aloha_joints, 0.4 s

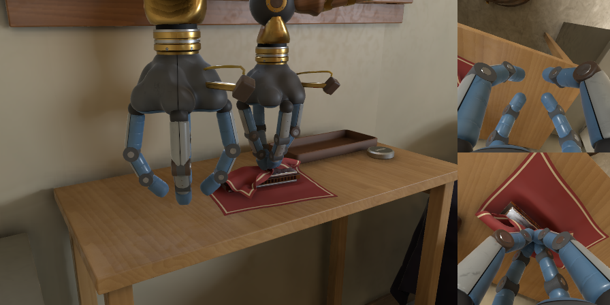R joints -11 39 -83 70 39 -79 -18, 426 252 817, 0 0 -100, -19 98 0, 2, tips 0 -10 180, 8 2 180, -1 12 184, -11 3 180. L joints -48 -57 36 122 30 -74 12, 242 430 849, 0 0 -100, -100 9 0, 44, tips 0 32 178, 32 0 179, 0 -32 179, -31 0 179. Torso joints 579. Base. Camera -301 459 1059, 94 -16 -29, -17 -98 -1
[-0.844, -0.987, 0.626, 2.136, 0.529, -1.288, 0.212, 0.22, 0.000, 0.032, 0.178, 0.032, 0.000, 0.179, 0.000, -0.032, 0.179, -0.031, 0.000, 0.179, -0.199, 0.679, -1.445, 1.223, 0.687, -1.378, -0.314, 0.01, 0.000, -0.010, 0.180, 0.008, 0.002, 0.180, -0.001, 0.012, 0.184, -0.011, 0.003, 0.180, 0.579, 0.000, 0.000, 0.000]

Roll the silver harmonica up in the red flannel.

[-0.844, -0.987, 0.626, 2.136, 0.529, -1.287, 0.211, 0.23, 0.000, 0.032, 0.178, 0.032, 0.000, 0.179, 0.000, -0.032, 0.179, -0.031, 0.000, 0.179, -0.200, 0.676, -1.445, 1.217, 0.683, -1.369, -0.315, 0.00, 0.000, 0.009, 0.168, -0.016, 0.000, 0.164, 0.000, -0.022, 0.164, 0.016, 0.000, 0.163, 0.579, 0.000, 0.000, 0.000]
